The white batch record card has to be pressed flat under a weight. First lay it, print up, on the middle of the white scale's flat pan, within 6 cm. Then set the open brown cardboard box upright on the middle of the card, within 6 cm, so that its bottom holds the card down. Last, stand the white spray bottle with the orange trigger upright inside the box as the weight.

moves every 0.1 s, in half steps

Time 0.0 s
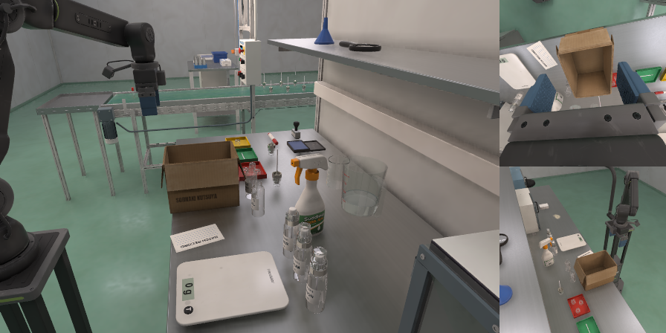C525 R428558469500600500481500598094

hold
R501502497
R505504493
R509506483500498500500
R515510473
R522516462500496500500
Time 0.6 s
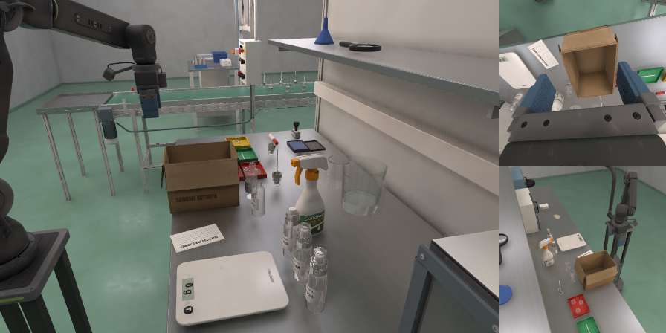C525 R429560465500600500480500598094

R530520451500496500500
R535524444500496500500
R538526437500494500500
R541530434500494500500
R541530434500494500500
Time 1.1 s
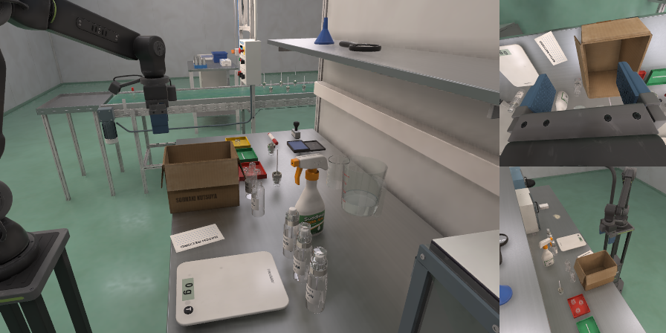C525 R439566451500600500475500597094

R541530434499494498500
R541528434499494498500
R541532434500494500500
R538536437500496500500
R537542443498496501500
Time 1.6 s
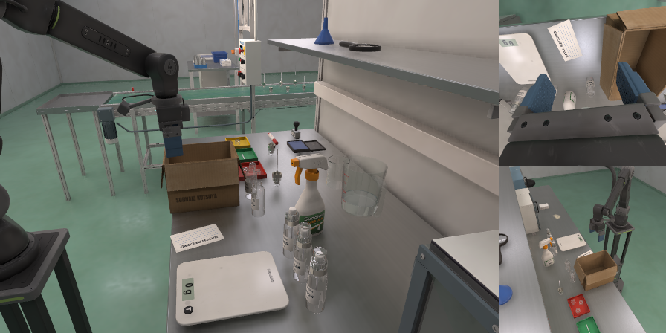C525 R449575433500600501470499595094

R535552448497494499500
R530562456499494498500
R524568466500494500500
R517574477500494500500
R513580486500494500500
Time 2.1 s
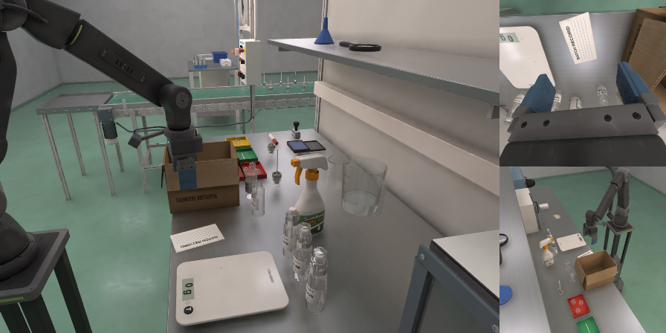C525 R456591423500600500465500594094

R509582492499494498500
R509582495499494498500
R510576497500494500500
R510572497
R508562498502496499500
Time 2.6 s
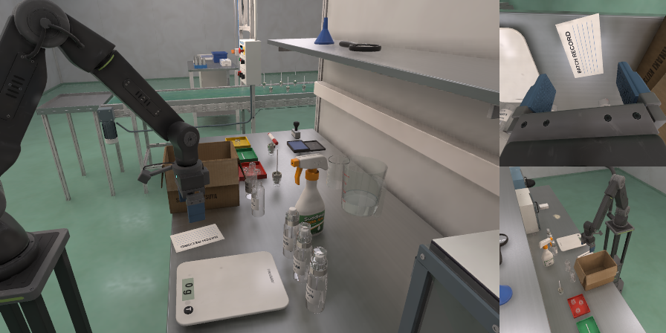C525 R459610421500600500461500592094

R505550497
R504536495500498500500
R503522498
R502510499
R500504500
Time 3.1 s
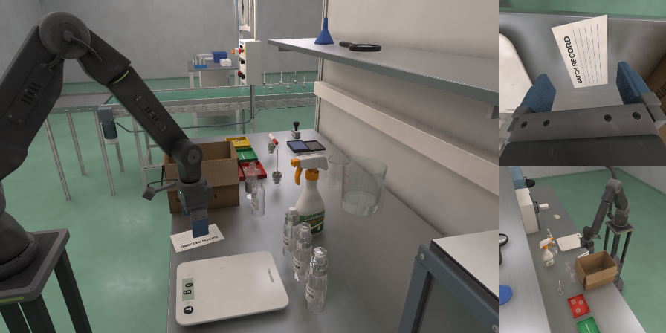C525 R460620421500600500459500591094

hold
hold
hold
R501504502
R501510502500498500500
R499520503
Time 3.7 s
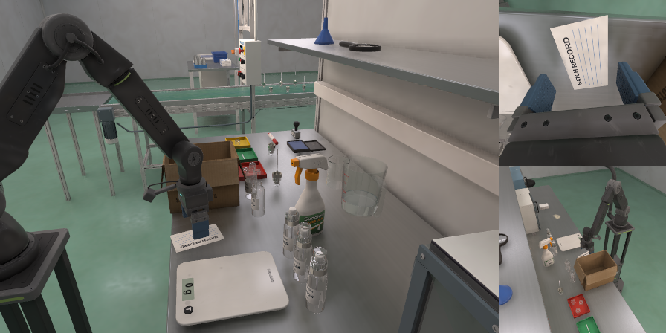C525 R460622421500600500458500591094

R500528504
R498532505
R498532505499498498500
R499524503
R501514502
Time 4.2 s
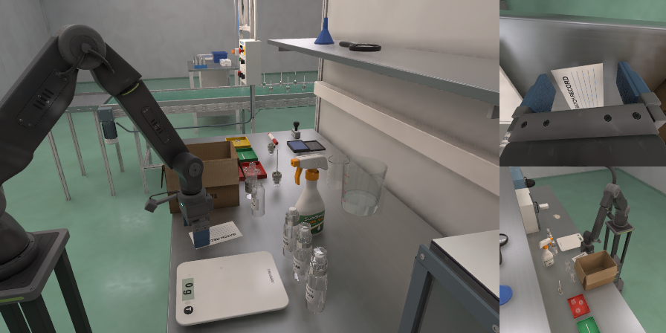C525 R460629422500600499457501590094

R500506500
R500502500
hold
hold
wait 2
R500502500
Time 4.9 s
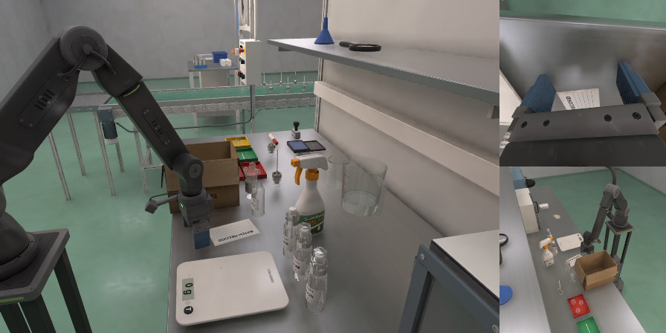C525 R460630422500600500457501590094

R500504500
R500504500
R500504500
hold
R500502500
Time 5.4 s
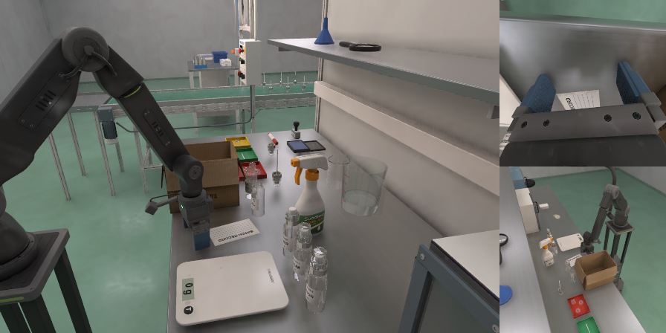C525 R460631422500600500457501590094

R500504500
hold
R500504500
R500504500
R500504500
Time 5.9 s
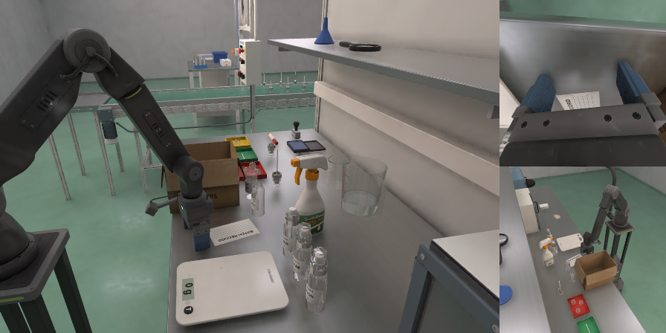C525 R460632422500600500457501590094

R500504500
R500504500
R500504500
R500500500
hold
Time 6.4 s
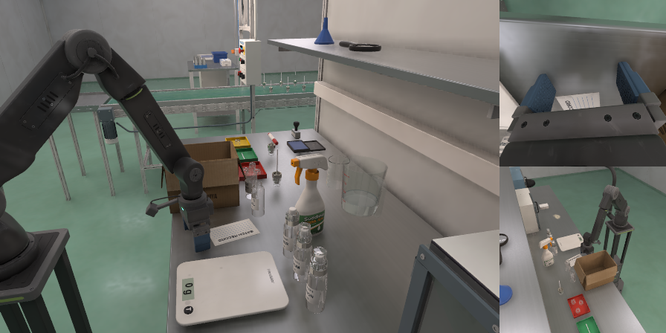C525 R460632422500600500457500590094

hold
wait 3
R502498499
R503494501
R505488502
R508484502
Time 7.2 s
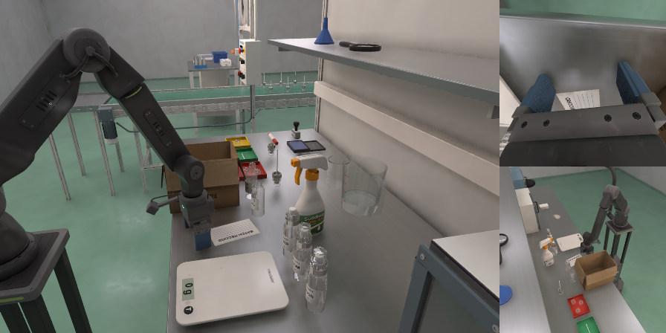C525 R461631422500600500457501590094

R518482504
R526484506
R534492508500502500500
R540498510
R544500512
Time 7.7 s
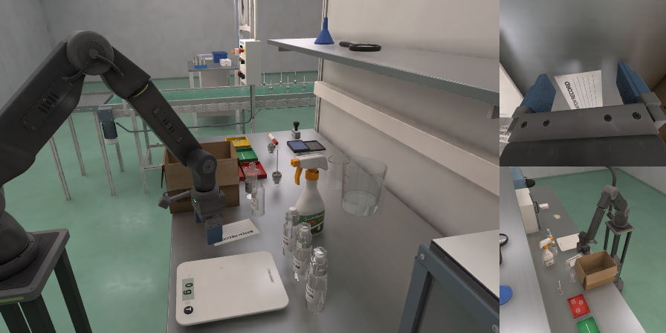C525 R469628424500600499458501591094

R544500512
R543500511
R541500512502502499500
R539502513
R535506510
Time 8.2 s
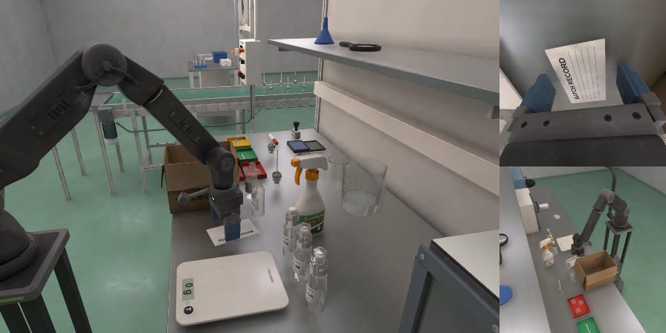C525 R480628427500600500459500591094

R524512507
R516516505
R509514504
R506508503
hold
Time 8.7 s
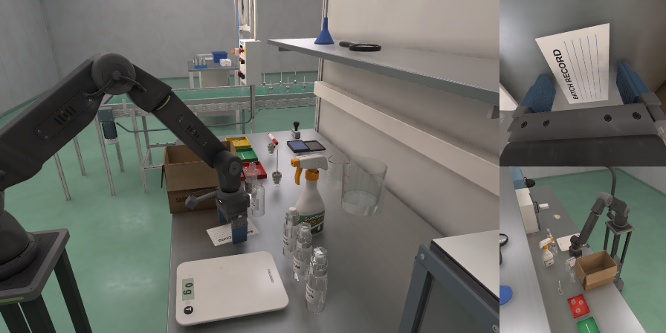C525 R483631428501600500459500591094

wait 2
R499502498500500500497
R499504498
hold
R500504500
R500504500500500500496
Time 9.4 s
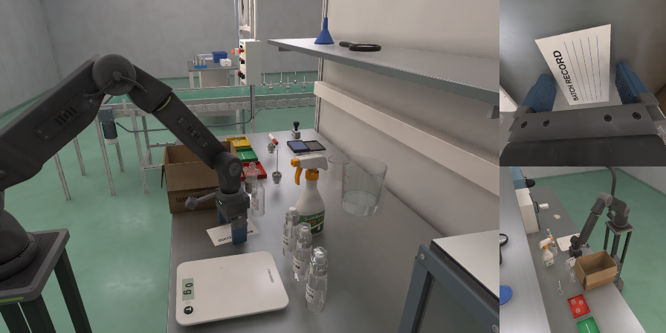C525 R483632428501600500459500591091

R500502500500500500497
R498502501
R498502501500500500497
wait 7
R499502498500500500497
hold
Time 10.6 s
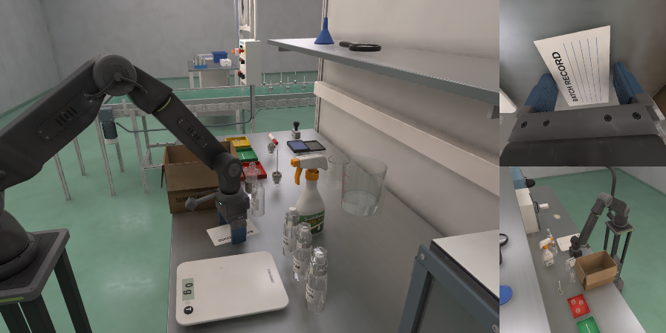C525 R483632428501600500459500591085

hold
R500502500500500500496
hold
R500502500500500500497
hold
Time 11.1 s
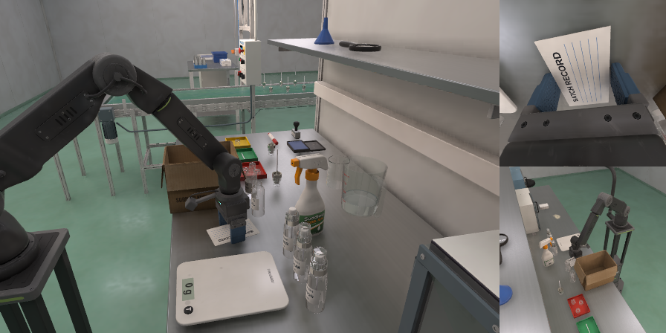C525 R483632428500600500459500591078

R500502500500500500497
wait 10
R500500500
R500498500
R500492500
R500484500
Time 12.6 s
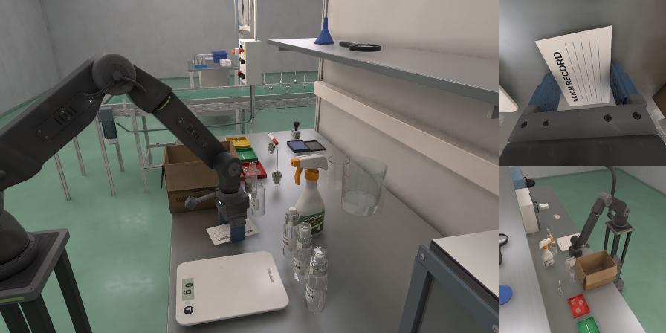C525 R483631428500600500459500591076

R499480498
R499476498
R499474498
R499474498
R499480498
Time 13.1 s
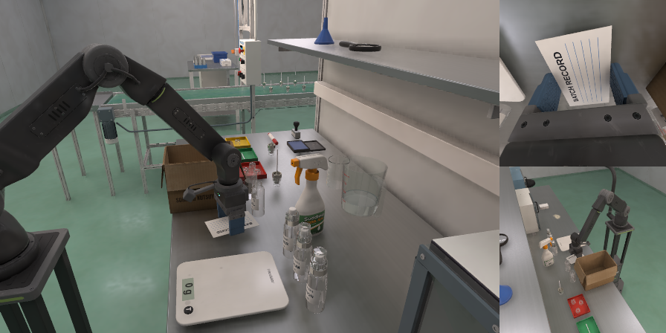C525 R482625428500600500459500591076

R499484498
R500488500
R500492500
hold
hold
hold
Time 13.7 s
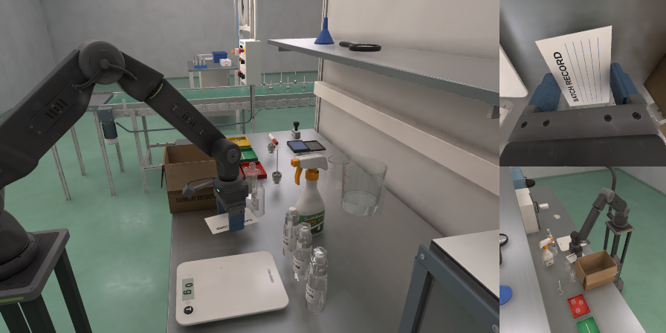C525 R482623428500600500459500591076

R500500496500502500500
R500500491
R500498484500502500500
R501498477500502500500
R504496466500504500500
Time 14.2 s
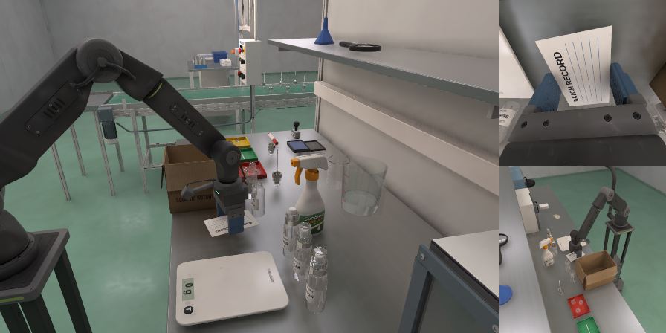C525 R482623424500600500460500592076

R503496457500506500500
R502496451500506500500
R502496446500506500500
R503496443500508500500
R503496443500508500500
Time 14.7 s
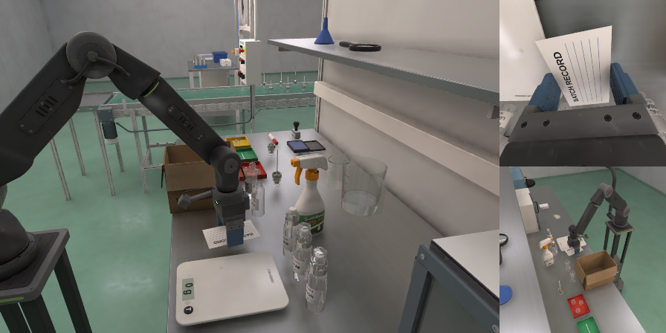C525 R483622410500600500466500594076

R504498445498506501500
R505500444498506501500
R505502444500508500500
R505500444500508500500
R506500446500506500500
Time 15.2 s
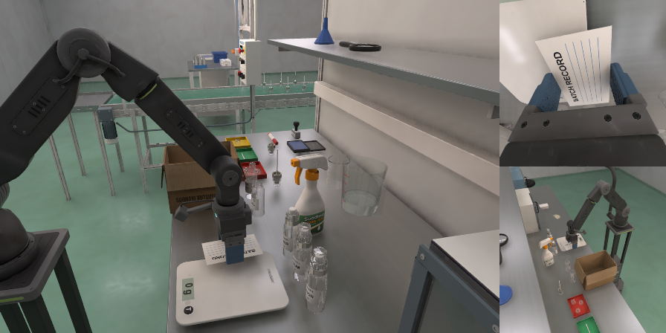C525 R484621395500600500472500596076

R506500446500506500500
R506500446500508500500
R507500448498508501500
R507504450498506501500
R507510455500506500500
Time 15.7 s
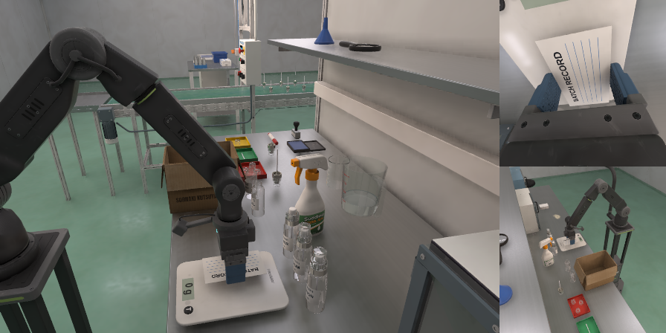C525 R486622382499600500478500598076

R504516470
R501522486499504498500
R500520496
R499512498
R500504500
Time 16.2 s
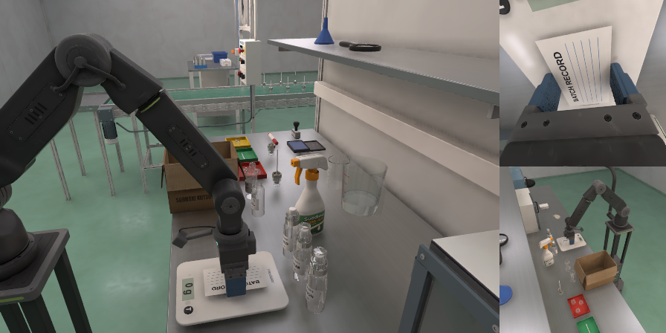C525 R486626379500600500481500598076

hold
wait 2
R500502500
R500504500
R500504500
R500504500
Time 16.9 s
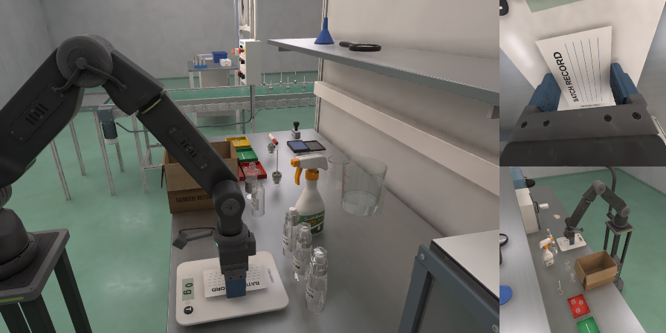C525 R486627379500600500480500598076

R500504500
R500504500
R500504500
R500504500
R500504500
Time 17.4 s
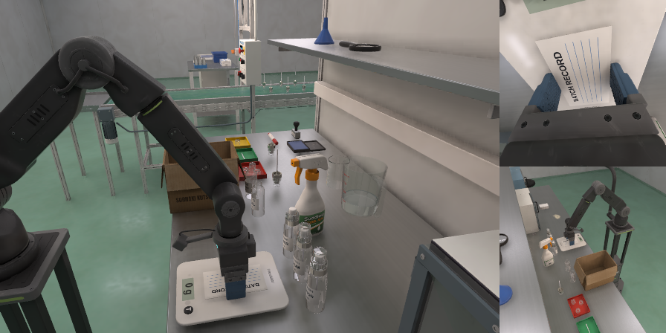C525 R486628379500600500480500598076

hold
R500500500
hold
hold
hold
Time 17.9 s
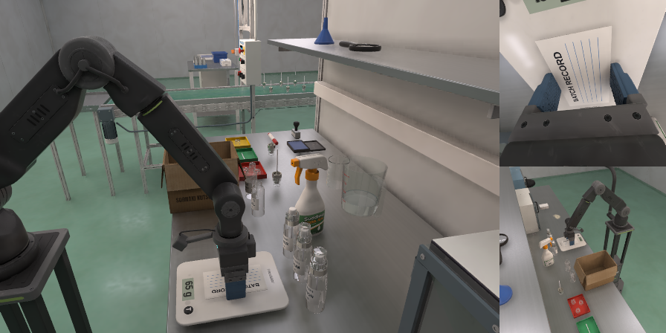C525 R486628379500600500480500598076

hold
hold
R500500500500500500510
hold
hold
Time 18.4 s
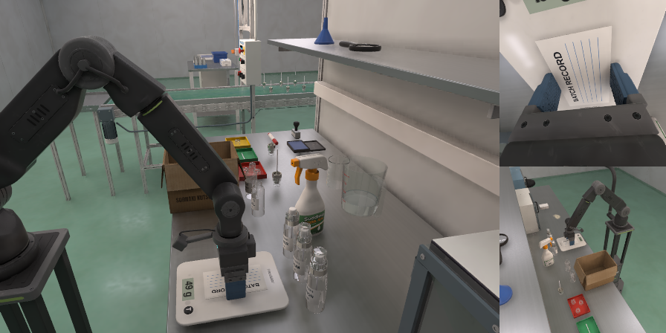C525 R486628379500600500480500598076

hold
hold
hold
hold
hold
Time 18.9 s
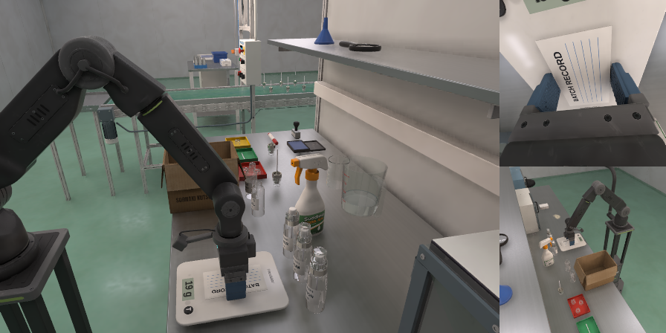C525 R486628379500600500480500598083

hold
hold
hold
hold
R500494500
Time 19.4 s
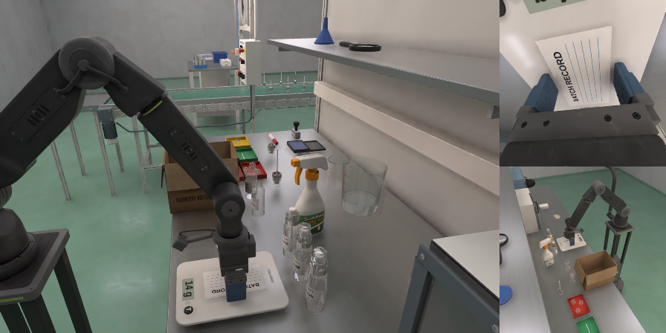C525 R486628379500600500480500598086

R499486498
R499472498
R498458501
R498442508
R493434520501500502497
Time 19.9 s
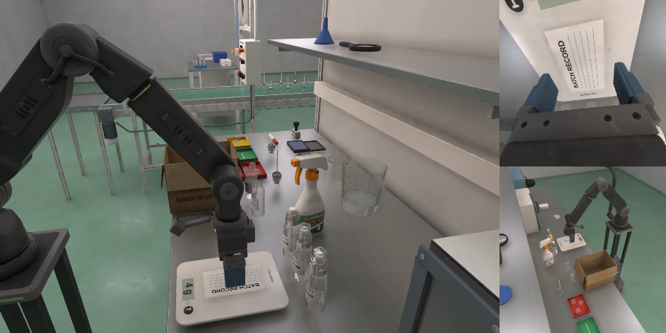C525 R486617380500600500480500598086

R486436540
R478440558
R472444568
R471446571500500500497
R472448573
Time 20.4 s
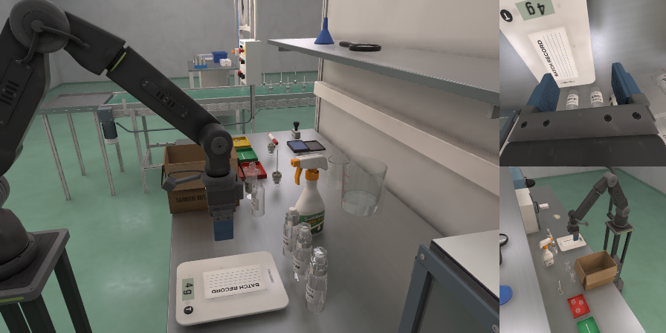C525 R480602396500600500481500598080

R471448571500500500497
R471446571
R471446571501500502497
R472450573
R473454575500500500497
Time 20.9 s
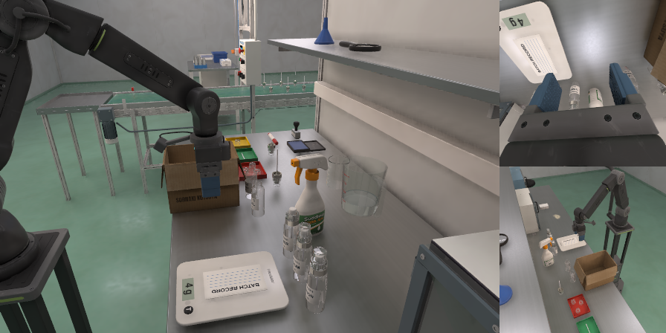C525 R472588415500600500481500598071

R473462579
R474472585502500499497
R474484588
R476494589501500502497
R477498591
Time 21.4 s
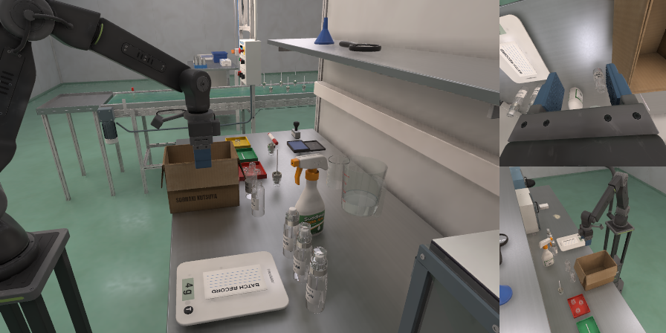C525 R466583435500600500481500598065

R478500588500500500497
R480504582
R482512574500500500497
R489526550
R495536524503500501497
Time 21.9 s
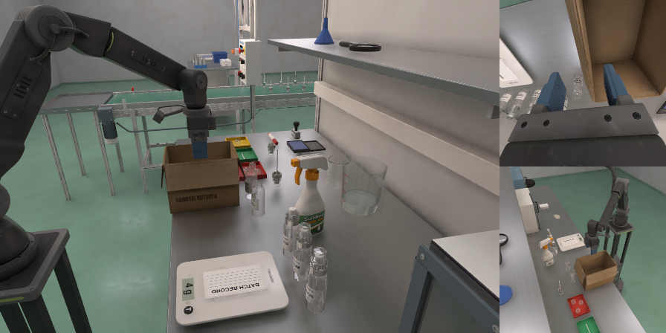C525 R461586455500600499481501598056

R499532507
R499522503
R500510500500500500500
hold
hold
R500502500
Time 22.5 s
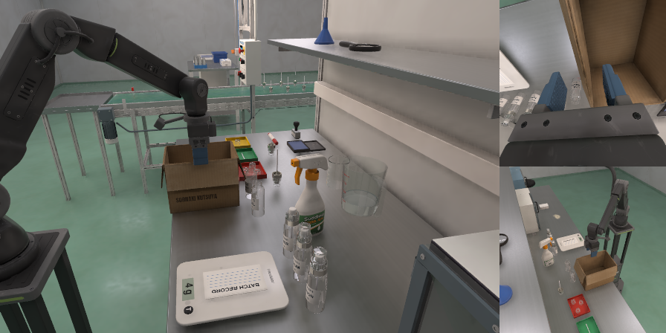C525 R461590455500600500481500598056

R500506500500500500497
R500512500
R500518500
R499526498500500500497
R501530497
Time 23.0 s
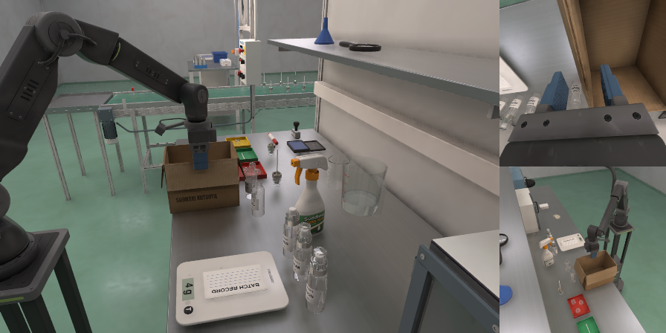C525 R461595455500600500481500598050

R502532499500500500497
R500532500
R500528500500500500497
R502522499
R502514499500500500497
